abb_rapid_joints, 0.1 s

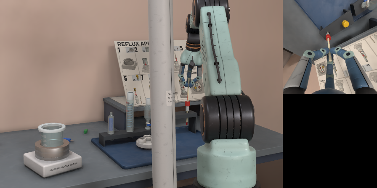R joints 29 33 66 7 61 -57, 577 -296 1098, 22 -7 -97, 87 45 17, 2, tips 0 -10 146, 8 4 146, -7 4 146. Torso joints 289. Base. Camera -776 640 1403, 86 -46 -21, -46 -89 3
MoveAbsJ [28.6,33.4,66.4,6.8,61.1,-57.3], vmax, fine, tool0;
g_MoveTo 2.3;
Set_thumb [0.0,-10.4,146.3];
Set_index [7.7,3.9,146.3];
Set_middle [-7.4,4.0,145.7];
Set_torso [289.3];
Set_base [0.0,0.0,0.0];

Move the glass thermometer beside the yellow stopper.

MoveAbsJ [28.7,33.9,65.4,7.0,62.3,-57.3], vmax, fine, tool0;
g_MoveTo 0.0;
Set_thumb [1.0,-1.3,141.4];
Set_index [-1.4,-4.4,140.2];
Set_middle [0.4,-0.8,140.9];
Set_base [0.0,0.1,0.0];
